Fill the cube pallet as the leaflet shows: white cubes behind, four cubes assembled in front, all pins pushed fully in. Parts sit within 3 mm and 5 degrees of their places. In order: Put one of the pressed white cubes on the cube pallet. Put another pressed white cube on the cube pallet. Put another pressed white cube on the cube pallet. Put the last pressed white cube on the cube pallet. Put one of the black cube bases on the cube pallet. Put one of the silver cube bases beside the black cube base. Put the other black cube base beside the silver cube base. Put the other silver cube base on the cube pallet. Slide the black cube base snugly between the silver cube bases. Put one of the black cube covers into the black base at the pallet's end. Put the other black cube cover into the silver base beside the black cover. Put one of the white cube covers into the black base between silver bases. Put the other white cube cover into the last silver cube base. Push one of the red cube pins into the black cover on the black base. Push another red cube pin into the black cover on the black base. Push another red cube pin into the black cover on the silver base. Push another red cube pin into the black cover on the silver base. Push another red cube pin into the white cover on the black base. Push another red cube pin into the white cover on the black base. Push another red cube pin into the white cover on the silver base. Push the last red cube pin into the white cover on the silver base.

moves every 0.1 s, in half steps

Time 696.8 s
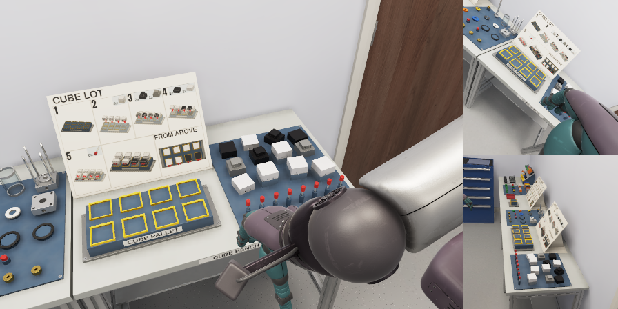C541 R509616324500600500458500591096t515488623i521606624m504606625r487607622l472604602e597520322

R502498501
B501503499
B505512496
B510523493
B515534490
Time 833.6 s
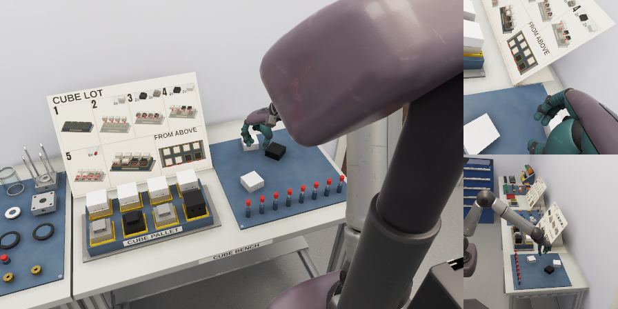C541 R514675464500600501416500554031t515525624i524571625m506571625r490540566l479539559e554574381

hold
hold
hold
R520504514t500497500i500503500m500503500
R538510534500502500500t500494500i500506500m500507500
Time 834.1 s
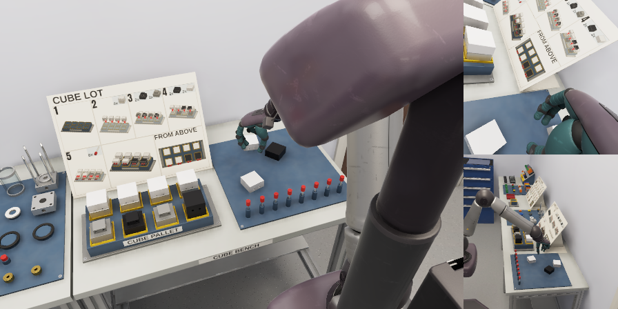C541 R512675462501600501414500550034t515522624i524571625m506571625r490540566l479539559e554574380

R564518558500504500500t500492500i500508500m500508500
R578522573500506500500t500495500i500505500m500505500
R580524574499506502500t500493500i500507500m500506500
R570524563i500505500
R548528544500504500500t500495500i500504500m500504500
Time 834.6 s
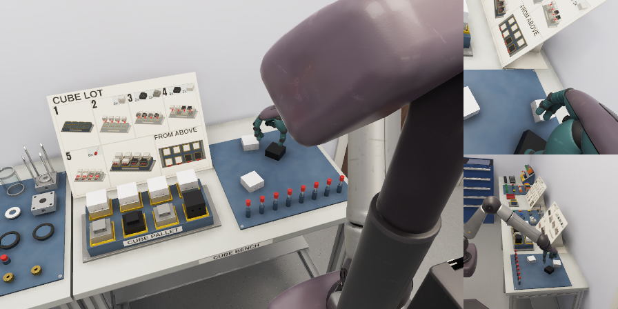C541 R526680476500600500415500553054t515513624i524582625m506581625r490540566l479539559e559581392

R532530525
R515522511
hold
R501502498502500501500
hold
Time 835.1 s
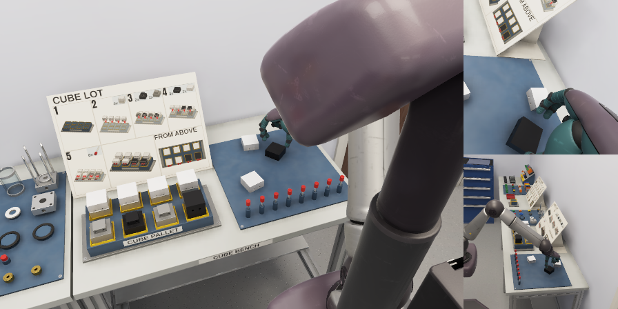C541 R532684481500600500416500554060t515509624i524584625m506584625r490540566l479539559e560584396

hold
R500520500t500498500i500502500m500503500
R502542501500502500500
R502554501i500502500
R500548500
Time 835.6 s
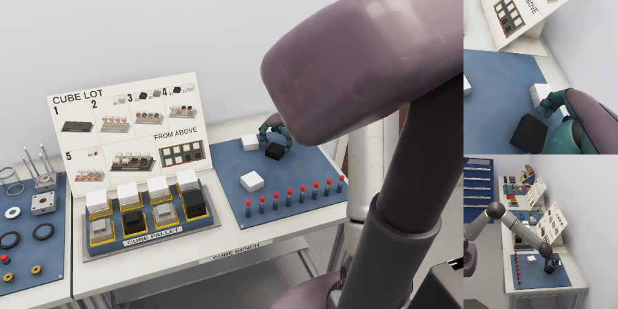C541 R532691482500600500416500555064t515508624i524586625m506587625r490540566l479539559e561587398

R501530498
hold
R501502498
Rt500507500i500494500m500494500
Rt500513500i500488500m500488500
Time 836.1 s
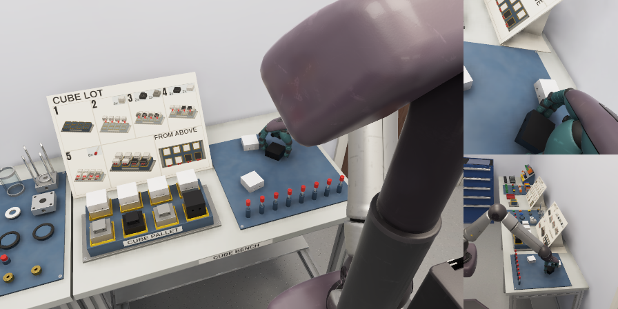C541 R532695482500600500417500555062t515509624i524585625m506585625r490540566l479539559e562588400

Rt500512500i500488500m500488500
Rt500502500i500499500m500499500
Rt501511498i499497499m500497499r500501498l500501499
Rt502524495i499491498m500492497r500500497l500500498
Rt502530492i499485497m500486496r500500497l501500497
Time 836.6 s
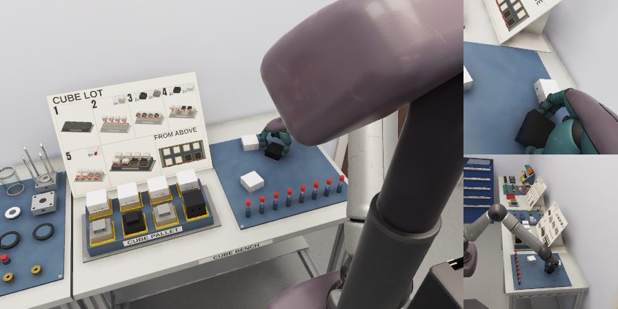C541 R532695482500600500417500555045t515518624i524578625m506578625r490540564l479539558e562588400

Rt502528493r500500497l501500497
Rt502530492i498482497m499484496r500500497
Rr500500497l500500498
Ri498483497r500500497l500500498
hold
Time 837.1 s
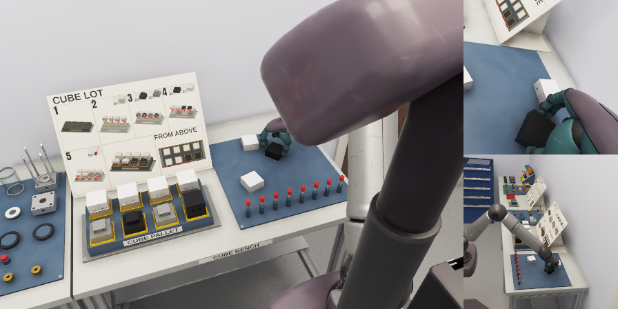C541 R532695482500600500417500555044t515518624i523577625m506577625r490540560l479539554e562588400

R501494498t503531491m500485496r500501498l500501498
R501474498
R499450495e487480479
R487428486500496500500r499501498l500501499e481468466
R470420471500492500500e479462456
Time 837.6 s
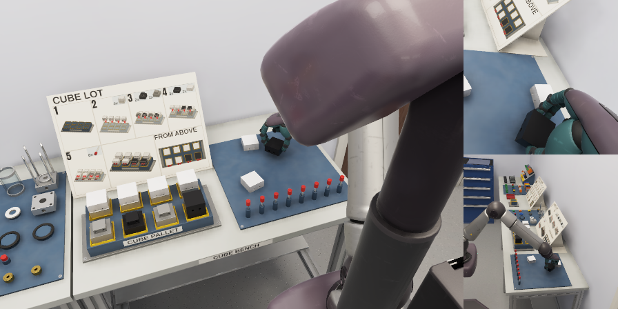C541 R531688481500600500416500555044t515518624i523577625m506577625r490541557l479540552e560585397

R449434452500486500500e480464454
R434454434500478500500r500502499l500501499e482468455
R421470422499472502500e482472459
R415476419500470500500
R412478417500470500500
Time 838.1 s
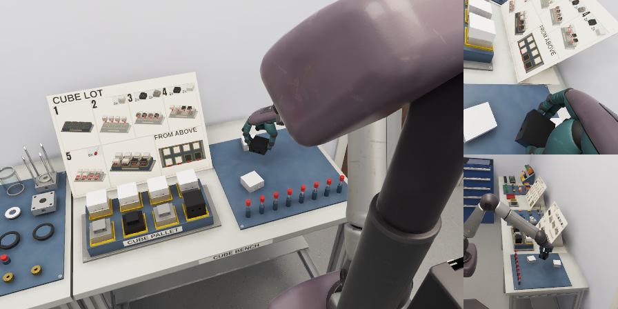C541 R516677467500600500408500540044t515518624i523577625m506577625r490543556l478542551e556577386

R412478417500470500500
R413478415499470502500
R413478415499470502500
R413478415498470499500
R412478417500470500500
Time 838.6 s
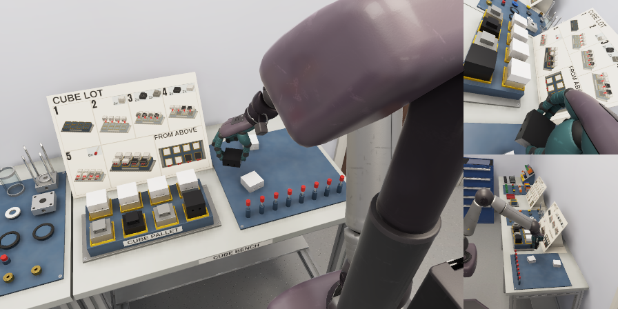C541 R496672448500600500401500517044t515518624i523577625m506577625r490543556l478542551e552573378

R412478417500470500500
R415478416499470502500
R413478415499470502500
R415478416500470500500
R413478415500470500500
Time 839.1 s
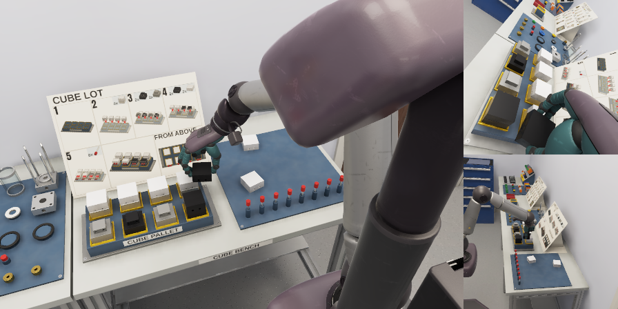C541 R475668429500600500400500493044t515518624i523577625m506577625r490543556l478542551e548571374

R414478418500470500500
R417482420499472502500
R425488426499474502500e468506495
R440504440499480502500
R454522455500486500500
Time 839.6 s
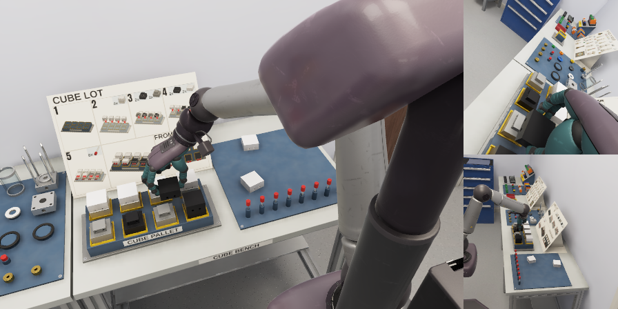C541 R457665412500600500404500472044t515518624i523577625m506577625r490543556l478542551e542572372

R474538473
R487542486
R499530495
hold
hold
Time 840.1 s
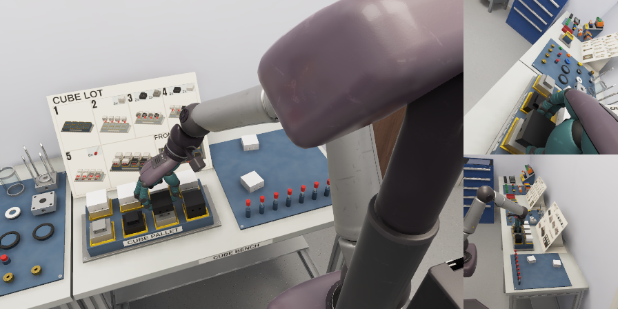C541 R453673408500600500405500469044t515518624i523577625m506577625r490543556l478542551e538574375

hold
R503504499
R505510499502498501500
R505516499t502531491i499484497
R503520499
